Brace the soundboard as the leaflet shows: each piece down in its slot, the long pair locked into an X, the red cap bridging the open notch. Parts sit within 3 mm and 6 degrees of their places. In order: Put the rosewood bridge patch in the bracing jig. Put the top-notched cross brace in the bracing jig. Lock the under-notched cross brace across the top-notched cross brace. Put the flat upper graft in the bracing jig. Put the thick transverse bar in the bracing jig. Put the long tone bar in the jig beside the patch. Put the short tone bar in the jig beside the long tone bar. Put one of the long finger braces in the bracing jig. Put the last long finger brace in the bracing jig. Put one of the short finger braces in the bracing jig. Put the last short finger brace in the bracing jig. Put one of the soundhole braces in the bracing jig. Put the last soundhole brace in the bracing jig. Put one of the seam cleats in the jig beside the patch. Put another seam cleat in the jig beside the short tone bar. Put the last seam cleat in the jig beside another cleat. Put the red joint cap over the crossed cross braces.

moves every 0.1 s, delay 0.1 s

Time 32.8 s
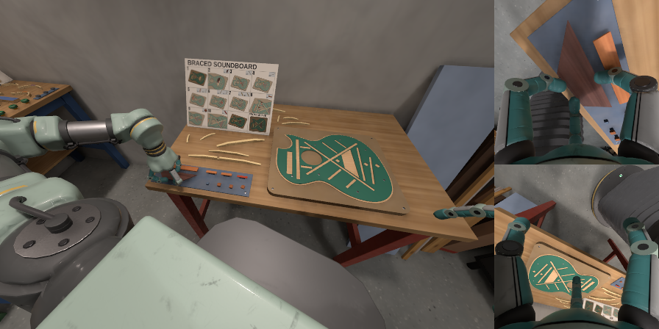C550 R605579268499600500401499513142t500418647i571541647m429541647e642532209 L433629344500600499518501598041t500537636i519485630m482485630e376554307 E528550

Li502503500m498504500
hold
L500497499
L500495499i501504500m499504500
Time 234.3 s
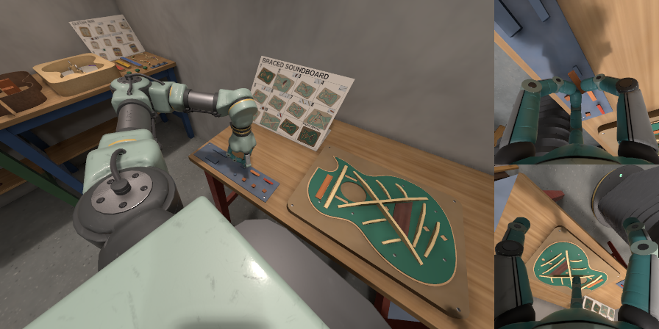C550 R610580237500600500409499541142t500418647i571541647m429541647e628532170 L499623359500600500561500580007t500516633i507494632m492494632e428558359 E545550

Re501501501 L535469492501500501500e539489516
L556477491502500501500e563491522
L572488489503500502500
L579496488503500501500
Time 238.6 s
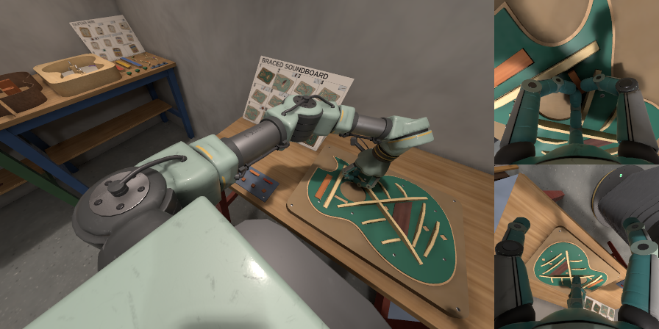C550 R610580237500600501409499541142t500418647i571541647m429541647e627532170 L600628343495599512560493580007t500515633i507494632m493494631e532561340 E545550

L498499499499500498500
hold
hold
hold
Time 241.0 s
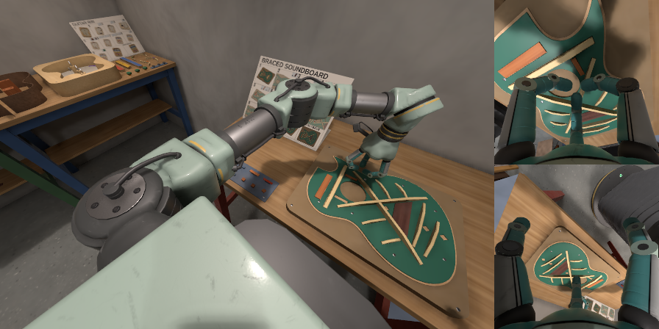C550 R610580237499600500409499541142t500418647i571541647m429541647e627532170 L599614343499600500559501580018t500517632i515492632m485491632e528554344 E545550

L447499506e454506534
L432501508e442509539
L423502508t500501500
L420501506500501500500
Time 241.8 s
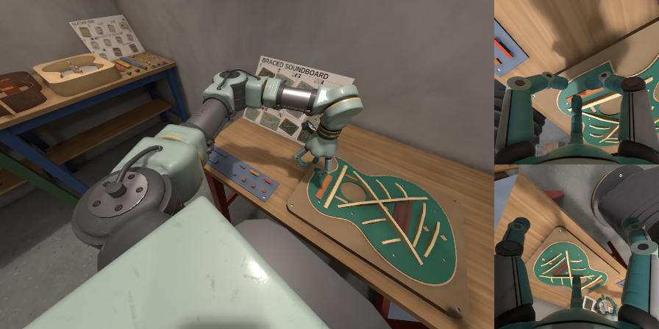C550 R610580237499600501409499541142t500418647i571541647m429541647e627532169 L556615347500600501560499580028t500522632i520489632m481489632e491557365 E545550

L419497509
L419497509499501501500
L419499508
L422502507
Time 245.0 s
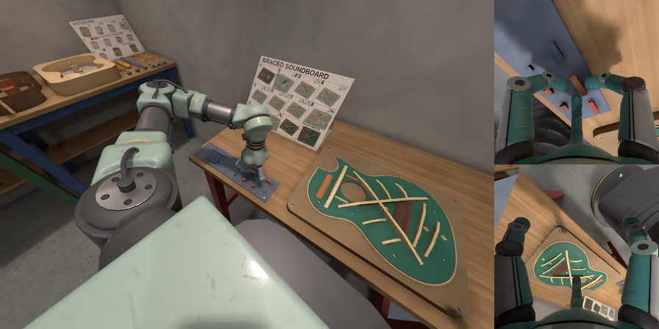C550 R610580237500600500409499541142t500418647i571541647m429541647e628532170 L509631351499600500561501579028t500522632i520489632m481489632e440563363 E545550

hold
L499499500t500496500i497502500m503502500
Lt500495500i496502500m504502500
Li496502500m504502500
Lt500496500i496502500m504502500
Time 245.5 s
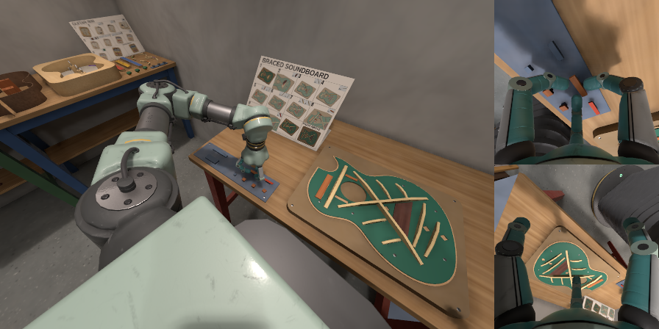C550 R610580237500600500409499541142t500418647i571541647m429541647e628532170 L509631351499600500561501579023t500519632i518490632m483490632e440563363 E545550

Lt500497500i496502500m504502500
Lt500497500i496503500m504502500
Lt500496500i496503500m504502500
Lt500496500i496503500m504502500
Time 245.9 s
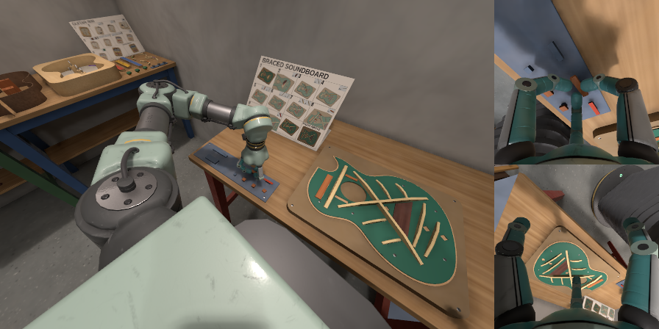C550 R610580237500600500409499541142t500418647i571541647m429541647e628532170 L509631352499600500561501579014t500515632i513492633m488493633e440563363 E545550

Lt500501500i495503500m499500500
L500497499t500498498i498502498m502502498
L500495499t500497497i498503497m503503497
L500491499i499502497
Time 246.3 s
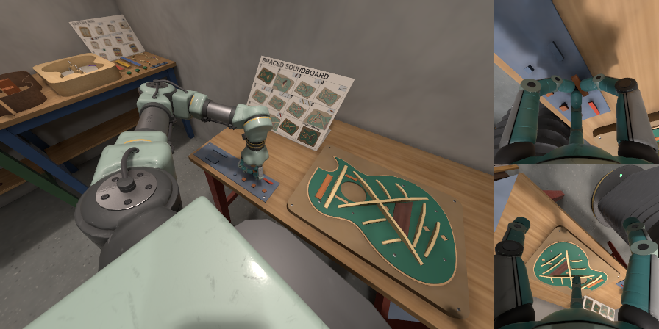C550 R610580237500600500409499541142t500418647i571541647m429541647e628532170 L509631352499600500561501579010t500515633i509494633m489493633e440563363 E545550

L499488499t500495497
L498485500i498502498m503503498
L498484500t500496498
L498484499
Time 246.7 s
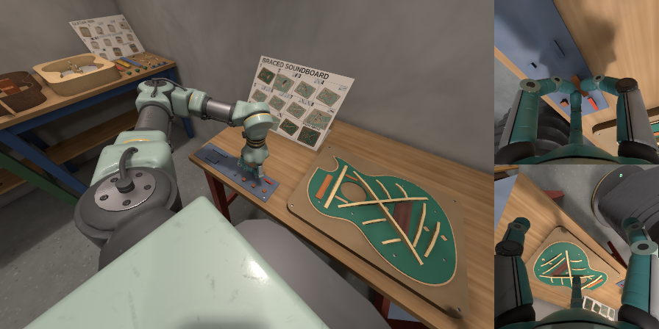C550 R610580237500600500409499541142t500418647i571541647m429541647e628532170 L509627352499600500561501579009t500515633i509493631m491493631e440562363 E545550

L499486499
hold
L499495499
hold
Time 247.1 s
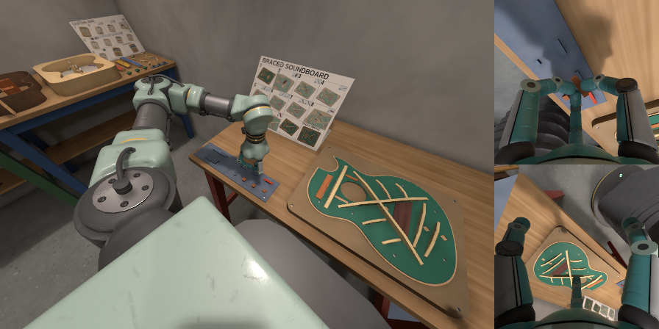C550 R610580237500600500409499541142t500418647i571541647m429541647e628532170 L509623352500600500561501579007t500515634i508494631m493494631e440560363 E545550

hold
hold
L501489499500502499500
L505480498500507499500
L516473494500521498500
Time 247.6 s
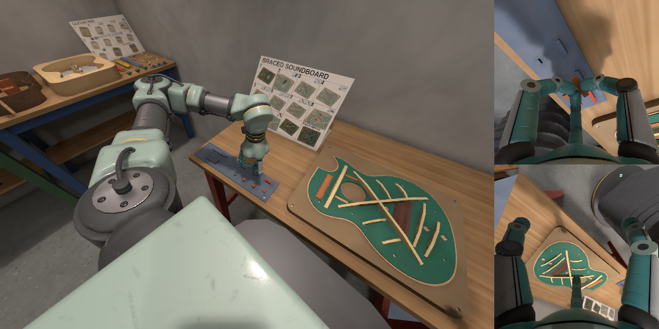C550 R610580237500600500409499541142t500418647i571541647m429541647e628532170 L509622351500600499561501579007t500515634i508494631m493494631e439559363 E545550

L527474490499536498500
L537481486499546498500
L543489485498550498500
L545494484498552498500
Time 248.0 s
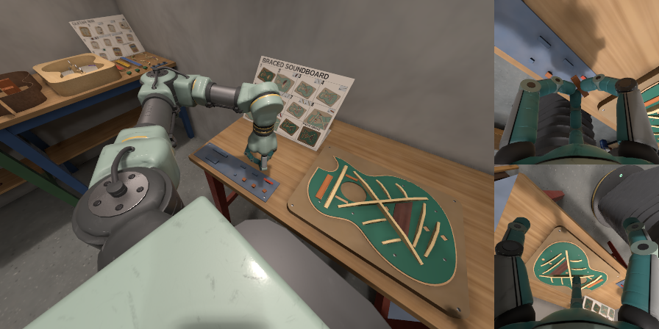C550 R610580237500600500409499541142t500418647i571541647m429541647e628532170 L517614349502600499584499555007t500515634i508494631m493494631e447556365 E545550

L546497483498552498500
L545497481497552498500
L544498480497552498500
L544498480497552499500
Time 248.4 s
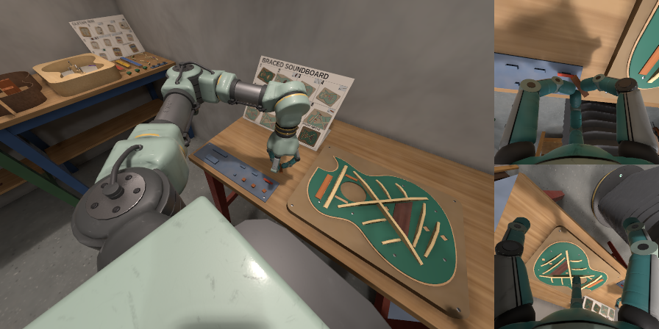C550 R610580237500600500409499541142t500418647i571541647m429541647e628532170 L532613343501600495600499498007t500515634i508494631m493494631e463553368 E545550

L545499480497552499500
L545499480497552500500
L544500480497552500500
L543500480497552500500
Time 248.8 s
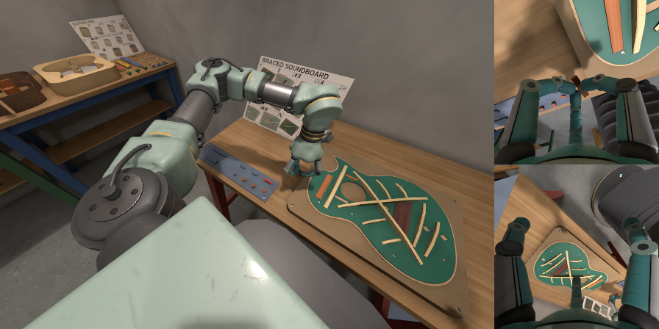C550 R610580237500600500409499541142t500418647i571541647m429541647e627532170 L547613337497600491581497441007t500515634i508494631m493494631e482550366 E545550

L542501481497552501500
L543500482498551501500
L544499484498552502500
L543499483499552502500
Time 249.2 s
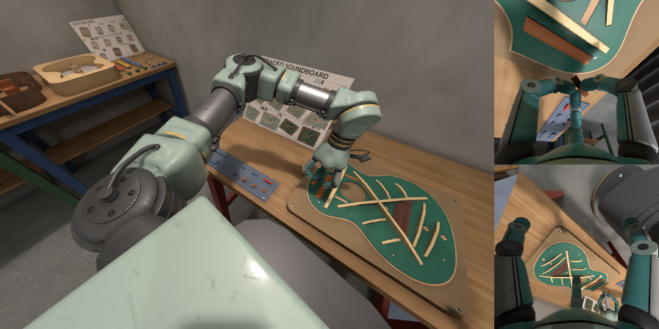C550 R610580237500600500409499541142t500418647i571541647m429541647e627532170 L561614331490599492534495406007t500515634i508494631m493494631e501546361 E545550

L542499483499552502500
L541506483499552502500
L538514486500550502500
L528521490500539502500
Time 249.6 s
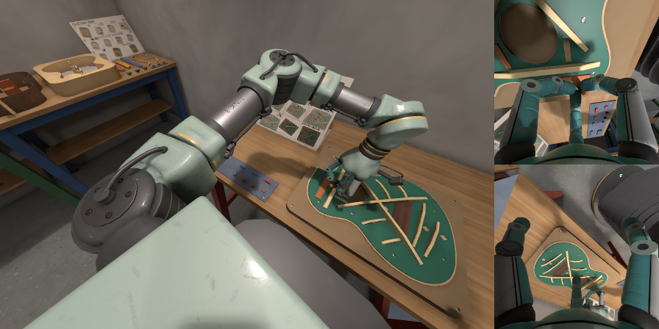C550 R610580237500600500409499541142t500418647i571541647m429541647e627532170 L575614325484599498475494403007t500515634i508494631m493494631e520542350 E545550

L517524494500527501500
L507521497500514500500
L502515499
L499510499
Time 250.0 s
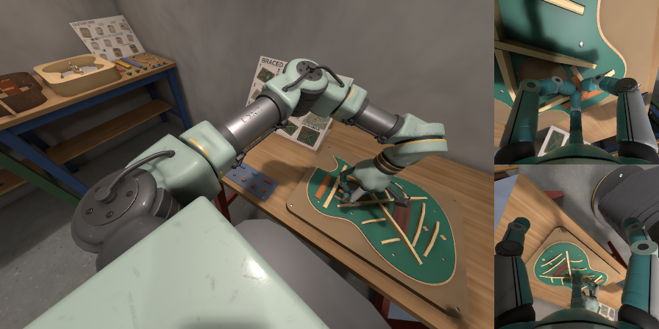C550 R610580237499600501409499541142t500418647i571541647m429541647e627532170 L583622323482598504442493419007t500515634i508494631m493494631e529545343 E545550

L499506499
hold
L499501500
hold
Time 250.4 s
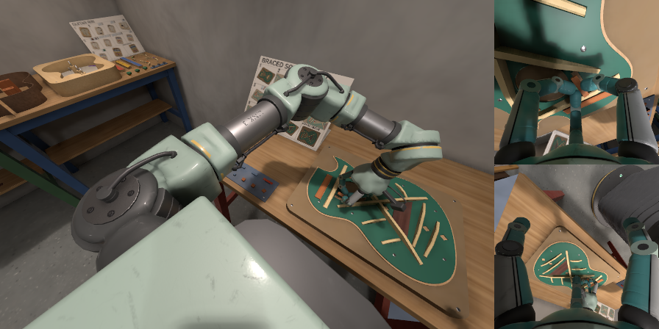C550 R610580237499600500409499541142t500418647i571541647m429541647e627532170 L584625323482598504440493420007t500515634i508494631m493494631e530547342 E545550

hold
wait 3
L498498500
L497498500
hold
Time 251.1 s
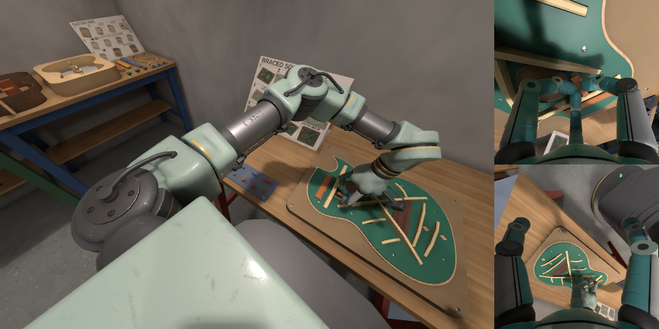C550 R610580237499600500409499541142t500418647i571541647m429541647e627532170 L584625323483598504441493420007t500515634i508494631m493494631e530547342 E545550

hold
hold
L498502500500501499500
L497504500499501498500
L497505499
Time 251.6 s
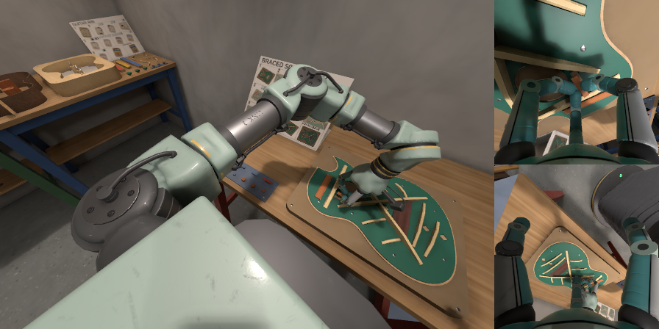C550 R610580237499600500409499541142t500418647i571541647m429541647e627532170 L583625323483598504440493420007t500515634i508494631m493494631e530547342 E545550

L497504499
L498503499
L498502498
L499501497
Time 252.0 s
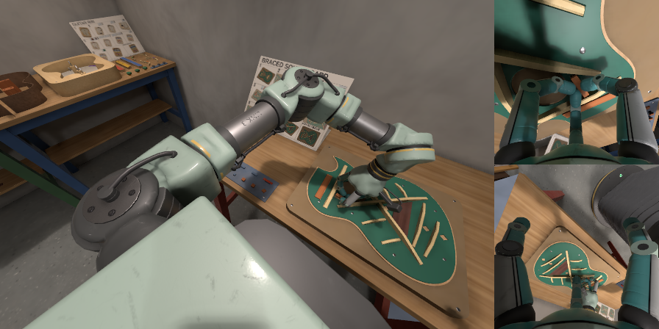C550 R610580237499600500409499541142t500418647i571541647m429541647e627532170 L583627323484599503440493420007t500515634i508494631m493494631e529548343 E545550

L499500497499500499500
L499499497
L499499498
L499499498499500498500
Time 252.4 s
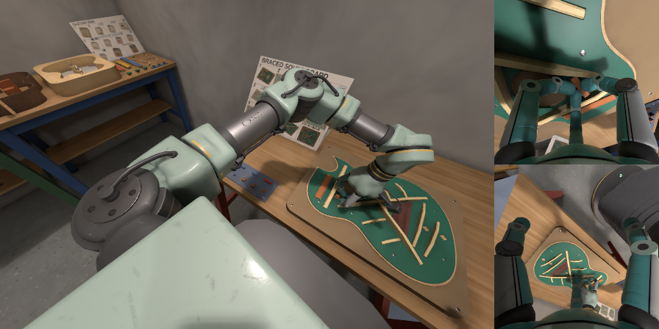C550 R610580237499600500409499541142t500418647i571541647m429541647e627532170 L583628322485599503440493420007t500515634i508494631m493494631e529549343 E545550

L500500499
L500500499499500498500
L499500500
hold
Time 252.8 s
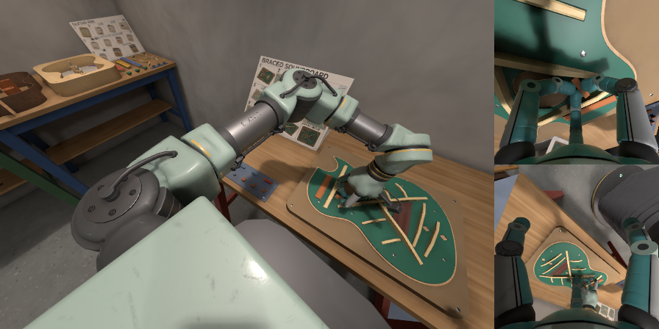C550 R610580237499600500409499541142t500418647i571541647m429541647e627532170 L584628322486599502440493420007t500515634i508494630m493494631e528549344 E545550

hold
hold
L499499499i500502500m500502500
L500499498t500498498i502501501m498501501
L500498498t500499499i505499502m495499502
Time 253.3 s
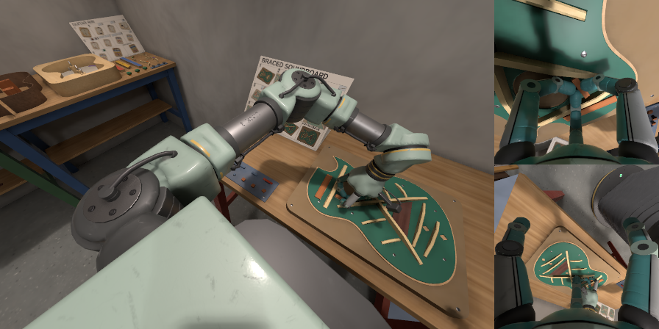C550 R610580237499600500409499541142t500418647i571541647m429541647e627532170 L584628322487599502440493420007t500515634i508494630m493494631e528549344 E545550

L499497498t500500499m494499502
L499495499i505499502
L499493500i504500501m496499501
L498490501
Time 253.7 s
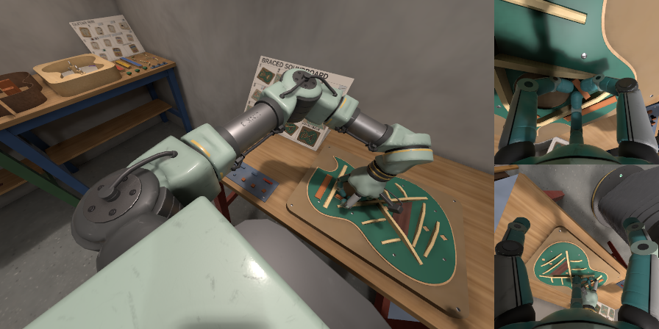C550 R610580237499600500409499541142t500418647i571541647m429541647e627532170 L584628321487599502440493421013t500515633i512492632m488493633e528549344 E545550

L498485501500500499500i501500500m500499500
L496470501499500492500i499500500m501500500
L495458501498500487500
L495463502498500487500
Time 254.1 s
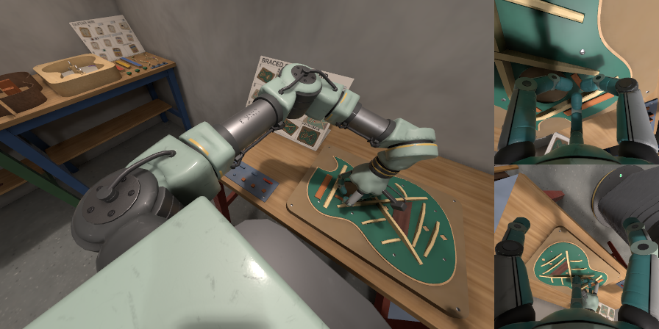C550 R610580237499600500409499541142t500418647i571541647m429541647e627532170 L584623322489599501440494421015t500515633i514493633m486492633e527546345 E545550

L496478501
hold
hold
hold
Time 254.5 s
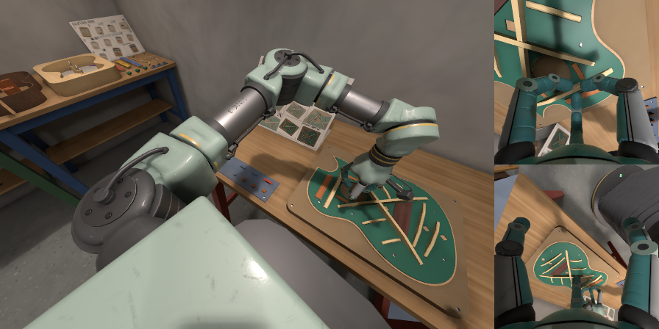C550 R610580237500600501409499541142t500418647i571541647m429541647e628532170 L584614322500600500439500421014t500515633i513493633m487492633e520541350 E545550

hold
L481498502500501500500t500506500i505497500m495497500
L463497504
L442498508500501500500t500505500e456500527
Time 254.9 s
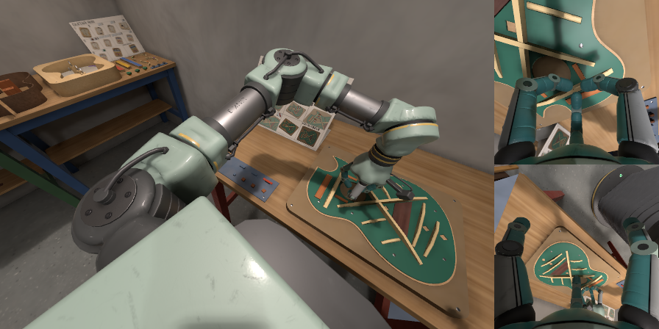C550 R610580237499600500409499541142t500418647i571541647m429541647e627532170 L582614322500600500439500421016t500516633i514492633m486492633e519541350 E545550

L429499511500501500500
L421500513500502500500i501499500
L419500513
L418499513500502501500
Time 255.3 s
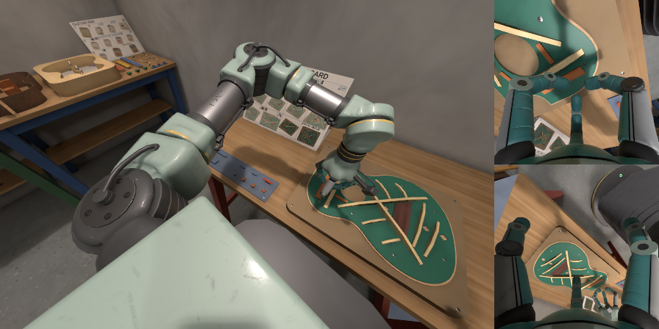C550 R610580237499600501409499541142t500418647i571541647m429541647e627532170 L562614325501600500438500422026t500521633i518490633m482489633e502541360 E545550

L418499513500502501500
L418501514
L420505513
L436516510500501500500
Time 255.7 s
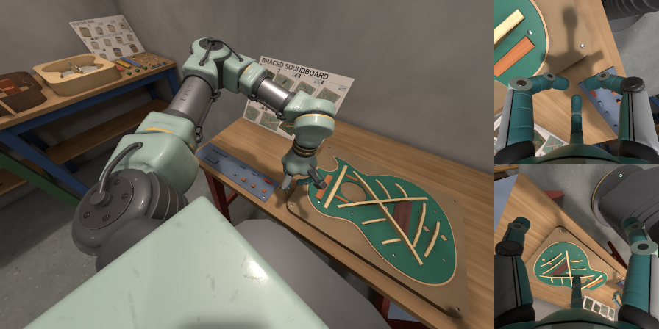C550 R610580237499600501409499541142t500418647i571541647m429541647e627532169 L535614330501600500436501423026t500521633i518489633m482489633e476540366 E545550

L457526505
L478526502500501501500
L491520500
L498511499
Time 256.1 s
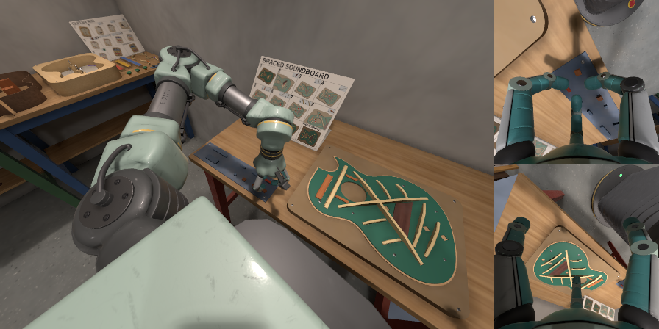C550 R610580237500600500409499541142t500418647i571541647m429541647e628532170 L518621333501600500435501424026t500521633i518489633m482489633e460545367 E545550

L501506499
hold
hold
hold
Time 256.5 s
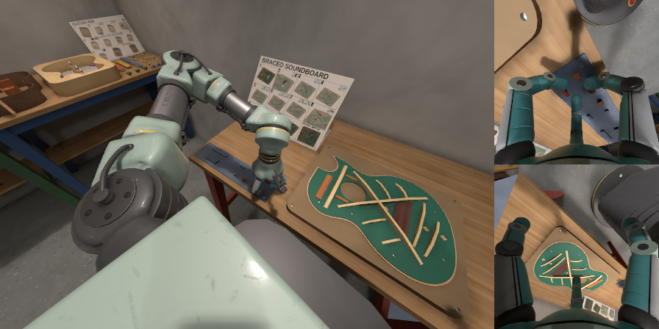C550 R610580237499600500409499541142t500418647i571541647m429541647e628532170 L517624333500600500435500424026t500521633i518489633m482489633e460547367 E545550

hold
L499499499
hold
L499504499500503500500
L499512500500509500500
L499518501500512500500
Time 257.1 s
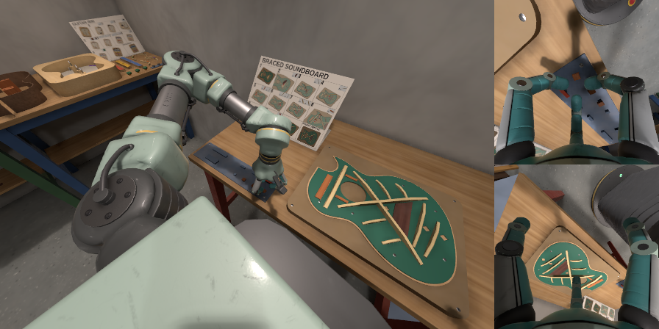C550 R610580237500600500409499541142t500418647i571541647m429541647e628532170 L518625333500600500434500425026t500521633i518489633m482489633e460547367 E545550

L499519501500511500500
L499515500500508499500
L499510499
L499506499
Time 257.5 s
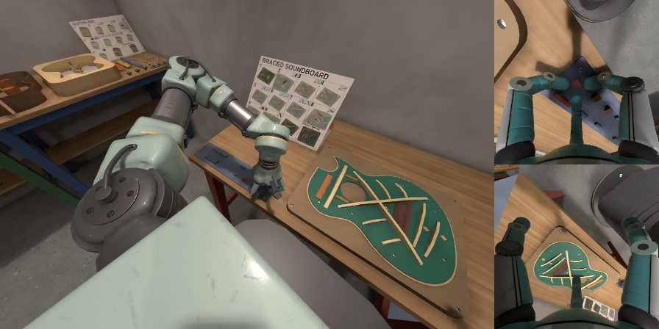C550 R610580237500600500409499541142t500418647i571541647m429541647e628532170 L517631333500600500425500433026t500521633i518489633m482489633e461550367 E545550

L499503500
hold
L500501500
hold
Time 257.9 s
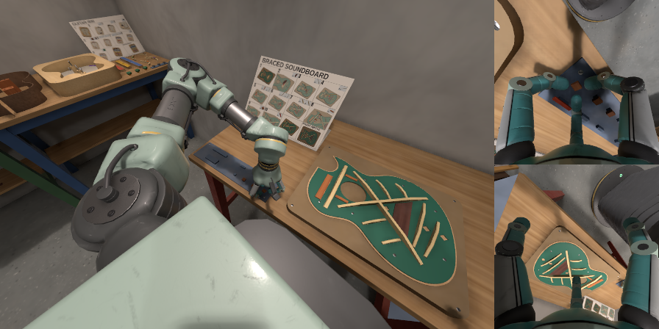C550 R610580237500600500409499541142t500418647i571541647m429541647e628532170 L518633333500600500425500434026t500521633i518489633m482489633e461551368 E545550

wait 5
L500499499
hold
hold
hold
Lt500495500i496502500m504503500
Li496503500m505503500
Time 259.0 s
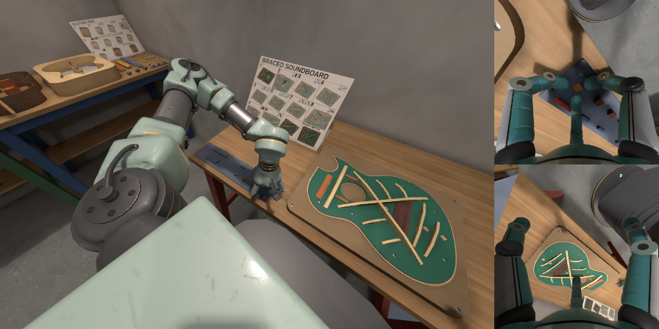C550 R610580237500600500409499541142t500418647i571541647m429541647e628532170 L518633333500600500425500434026t500521633i518489633m482489633e462551368 E545550

Lt500495500i496503500
Lt500496500i495503500m505503500
Lt500496500i495503500m505503500
Lt500496500i495503500m505503500
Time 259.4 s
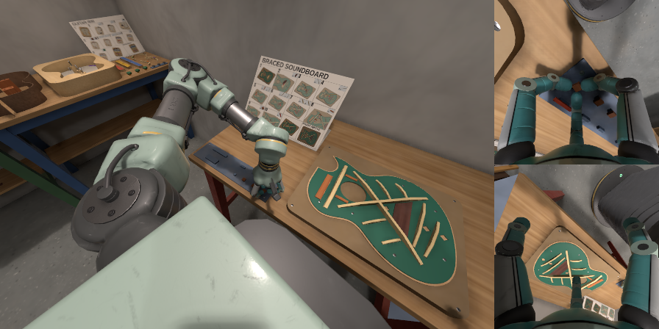C550 R610580237500600500409499541142t500418647i571541647m429541647e628532170 L518633333500600500425500434015t500515633i514492633m487492633e462551368 E545550

Lt500500499i499501499m502501499
Lt500498498i496502497m504502496
Li496502496
L499498499
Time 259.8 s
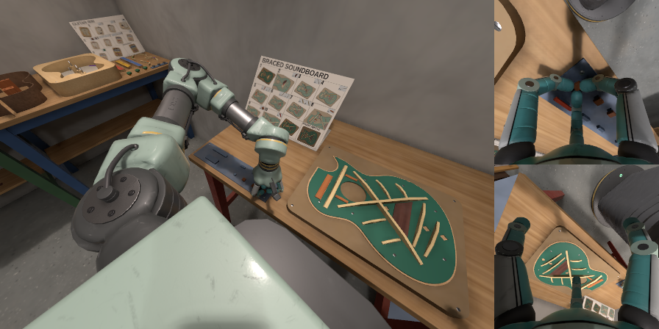C550 R610580237500600500409499541142t500418647i571541647m429541647e628532170 L518633333501600500425500434011t500514633i512494633m489494633e462551368 E545550

L499495499
L499491499
L500487499
L500485498
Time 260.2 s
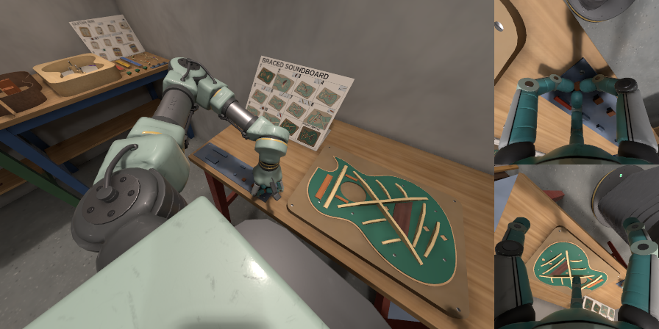C550 R610580237499600500409499541142t500418647i571541647m429541647e628532170 L518632333500600500425500434011t500514632i512494632m489494633e461551368 E545550

L500483498
L500484499
L499486500
hold
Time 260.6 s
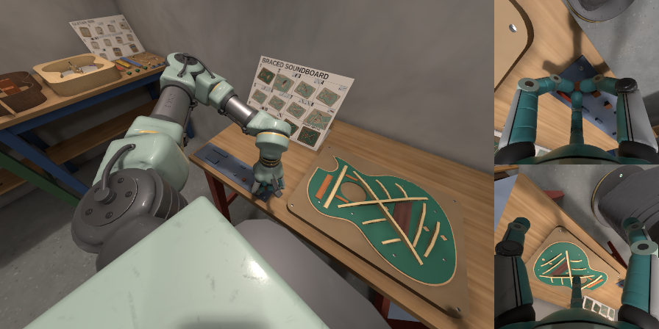C550 R610580237500600500409499541142t500418647i571541647m429541647e628532170 L518627332500600500425500434011t500514632i512494632m489494633e461548367 E545550

L499495500
hold
hold
hold
